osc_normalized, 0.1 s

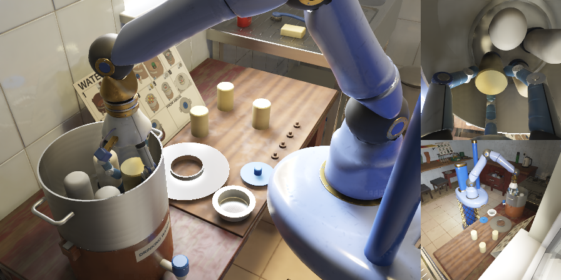R 381 339 253, 0 -2 -100, 100 -5 0, 52, tips 0 -33 146, 29 18 147, -30 18 146. Base. Camera -148 672 805, 54 -57 -62, -73 -68 -1

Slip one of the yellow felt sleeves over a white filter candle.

[-0.001, -0.001, -0.004, 0.000, 0.000, 0.000, 0.48, 0.000, 0.000, 0.000, 0.000, 0.000, 0.000, 0.000, 0.000, 0.000, 0.000, 0.000, 0.000]
